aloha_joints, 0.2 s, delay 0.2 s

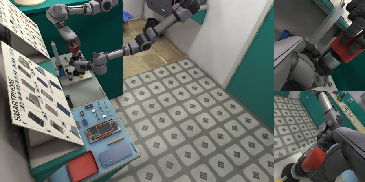R joints 71 -3 29 35 -109 -102, 644 -152 1100, 3 -1 -100, -40 92 -2, 54, tips 15 12 125, 24 83 125, 5 80 126, -11 40 66, -27 37 59. L joints 42 -17 40 71 -46 -10, 647 -146 1007, -12 -97 -23, -99 13 -2, 37, tips 15 -22 124, 23 -74 125, 5 -74 125, -12 -43 56, -28 -40 51. Torso joints 569. Base. Camera 977 945 1857, -43 -53 -73, -81 59 5
[0.725, -0.290, 0.694, 1.243, -0.810, -0.176, 0.39, 0.015, -0.022, 0.124, 0.023, -0.074, 0.125, 0.005, -0.074, 0.125, -0.012, -0.043, 0.056, -0.028, -0.040, 0.051, 1.237, -0.052, 0.515, 0.610, -1.907, -1.773, 0.57, 0.015, 0.012, 0.125, 0.024, 0.083, 0.125, 0.005, 0.080, 0.126, -0.011, 0.040, 0.066, -0.027, 0.037, 0.059, 0.569, 0.000, 0.000, 0.000]

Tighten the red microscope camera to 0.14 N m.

[0.726, -0.290, 0.693, 1.243, -0.811, -0.175, 0.24, 0.019, -0.051, 0.115, 0.024, -0.061, 0.122, 0.004, -0.058, 0.120, -0.012, -0.043, 0.056, -0.028, -0.040, 0.051, 1.233, -0.052, 0.523, 0.610, -1.910, -1.768, 0.44, 0.015, 0.017, 0.125, 0.024, 0.076, 0.125, 0.005, 0.076, 0.126, -0.011, 0.040, 0.065, -0.027, 0.037, 0.059, 0.569, 0.000, 0.000, 0.000]
